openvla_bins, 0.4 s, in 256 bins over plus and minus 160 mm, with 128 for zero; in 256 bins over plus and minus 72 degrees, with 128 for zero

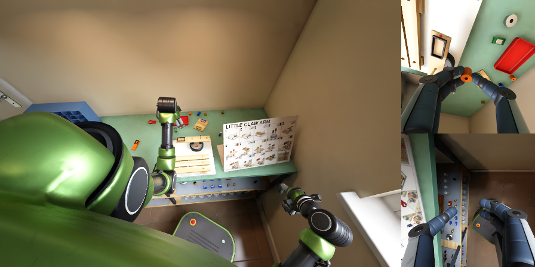R 385 300 618, 13 41 90, 21 88 -43, 41, tips 0 -30 145, 12 28 147, -12 29 147. L -122 -58 826, 24 54 81, -36 -72 59, 10, tips 0 13 145, 12 -15 146, -12 -13 147. Base. Camera 1577, 0 -61 -79

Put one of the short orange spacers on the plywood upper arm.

128 128 128 128 128 128 84 128 128 128 128 128 128 128 128 128 166 151 93 129 144 143 0 128 128 128 128 128 128 128 128 128 128 128 128
